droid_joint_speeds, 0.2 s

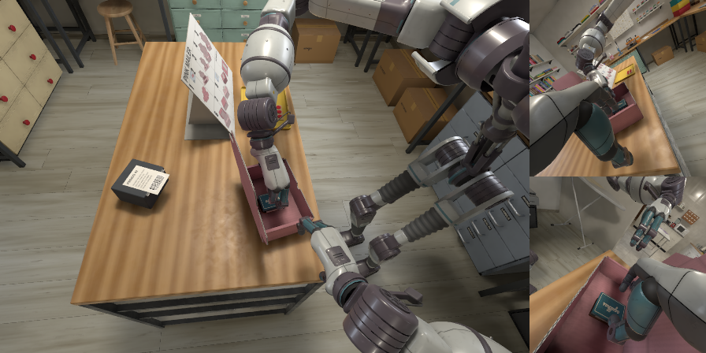R joints 115 49 -109 113 -72 40 138, 591 -71 890, 0 2 -100, -3 100 2, 36, tips 23 19 141, 23 97 143, 9 55 88. L joints 61 59 -41 119 104 -62 -47, 556 147 951, 1 -26 -97, -4 96 -26, 95, tips 21 0 153, 30 -116 155, 6 -116 154. Torso joints 460. Base. Camera 774 295 1574, -21 -52 -83, -96 29 6

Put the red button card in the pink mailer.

[0.20, 0.22, 0.08, 0.14, 0.18, 0.21, -0.06, 0.69, 0.000, 0.000, 0.000, 0.000, 0.000, 0.000, 0.000, -0.005, 0.011, 0.03, 0.00, 0.01, 0.01, 0.00, -0.01, 0.02, 0.20, 0.000, 0.000, 0.000, 0.000, 0.000, 0.000, 0.000, 0.000, 0.000, -0.009, 0.000, 0.000, 0.00]
